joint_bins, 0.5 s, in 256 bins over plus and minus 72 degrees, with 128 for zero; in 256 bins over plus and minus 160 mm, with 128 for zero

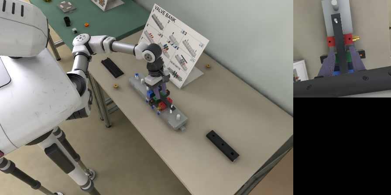R joints -63 87 78 129 78 84 19, 615 -74 112, 2 -32 -95, -100 -8 1, 34. Torso joints 642. Base. Camera 180 -537 937, 36 48 -80, 80 -60 0

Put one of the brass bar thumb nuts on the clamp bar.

101 137 123 145 131 136 86 101 131 128 128 128
